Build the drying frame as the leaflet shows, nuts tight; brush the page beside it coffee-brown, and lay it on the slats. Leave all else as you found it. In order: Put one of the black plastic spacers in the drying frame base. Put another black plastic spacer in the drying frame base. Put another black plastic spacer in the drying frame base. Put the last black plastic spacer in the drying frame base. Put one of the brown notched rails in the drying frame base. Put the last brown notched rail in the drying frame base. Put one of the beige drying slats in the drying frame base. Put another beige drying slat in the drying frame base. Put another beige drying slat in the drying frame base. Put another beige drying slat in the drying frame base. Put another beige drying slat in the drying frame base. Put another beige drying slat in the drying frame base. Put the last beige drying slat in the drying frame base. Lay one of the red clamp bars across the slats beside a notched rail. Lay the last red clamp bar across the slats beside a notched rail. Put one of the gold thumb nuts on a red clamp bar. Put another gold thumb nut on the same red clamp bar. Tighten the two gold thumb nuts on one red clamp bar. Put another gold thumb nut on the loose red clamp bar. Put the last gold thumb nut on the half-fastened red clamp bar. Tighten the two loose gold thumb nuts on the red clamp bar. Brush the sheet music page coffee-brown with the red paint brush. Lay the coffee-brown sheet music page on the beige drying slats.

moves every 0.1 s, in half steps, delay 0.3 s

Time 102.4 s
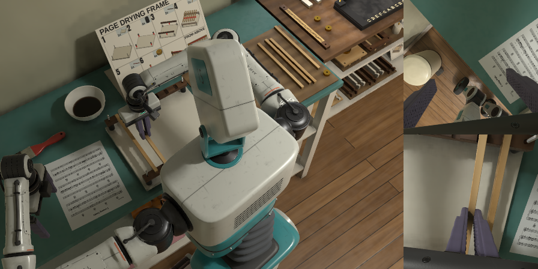C557 R445841471500600500417500444011e514760499 L386810386500600500497500600128e400767316

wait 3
R501502498
hold
hold
R500504500500500500515
hold
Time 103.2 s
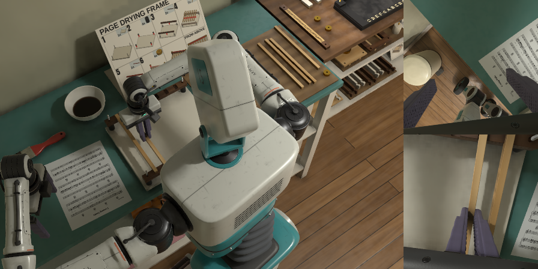C557 R445843471500600500417500444011e514762499 L386810386500600500497500600128e400767316

hold
R500502500
hold
hold
hold
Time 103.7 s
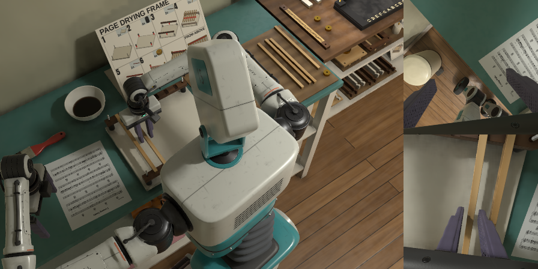C557 R445844471500600500417500444026e514762499 L386810386500600500497500600128e400767316

hold
R500484500
R502466501
R507454504500510500500
R512452508500522500505
R517460514500530500500
R524470518500534500500
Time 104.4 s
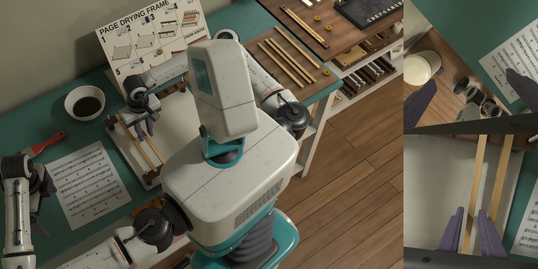C557 R446840471500600500417500444026e514760499 L386810386500600500497500600128e400767316

R532480524500536500497
R537488527498536499500
R542494530499536497500e540488516
R545498534501536498507e544490517
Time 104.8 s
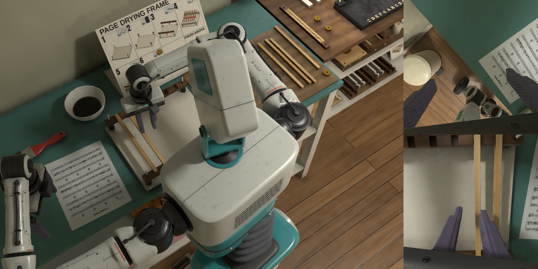C557 R449832474500600500407500462031e519755501 L386810386500600500497500600128e400767316

R546500535500536500500e548492517
R548502536500536500500
R548500536500536500500
R549500534500536500500
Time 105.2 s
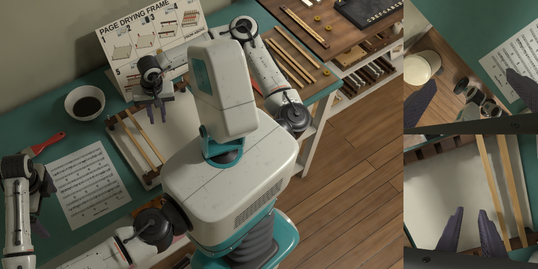C557 R458830480500600500401500489028e528753505 L386810386500600500497500600128e400767316

R547500533498536499500
R546500535499536497500
R546500535501536498500
R546500535500536500500
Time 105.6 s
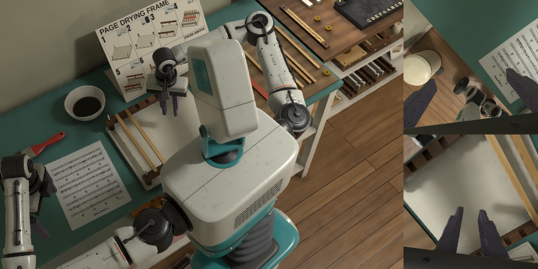C557 R469830488499600500401499517028e541752509 L386810386500600500497500600128e400767316

R549500534500536500500
R548500536501536498500
R546500535501536498500e549496498
R546500535500536500500
